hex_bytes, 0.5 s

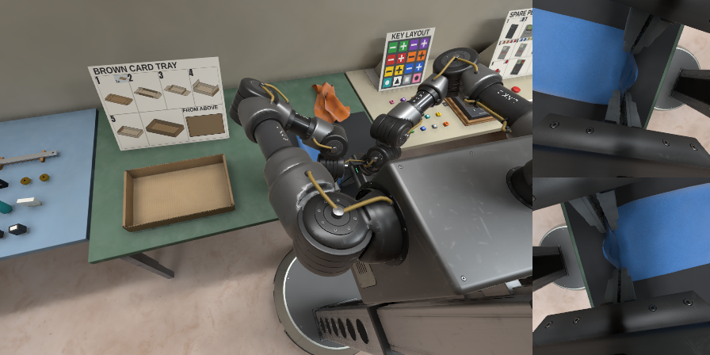R 328 808 431, -24 97 5, -28 -12 95, 2. L 247 808 405, 17 97 14, 28 9 -96, 6. Base. Camera 1606, 4 88 48, 100 -4 0

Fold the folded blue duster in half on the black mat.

800800800800800800FE68017C580384E810811FD4800800800
